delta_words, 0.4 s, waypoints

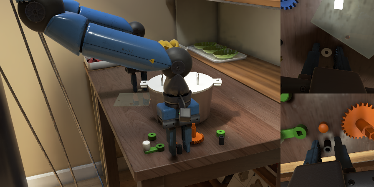R 67 430 714, 0 100 0, 96 0 26, 28. L -36 435 1193, 0 100 0, -96 0 -27, 29. Base. Camera 447, -3 36 93, 100 8 0

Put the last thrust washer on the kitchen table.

R right 0 tipaway 0 L right 7 up 69 near 19 cw 4 B500500500
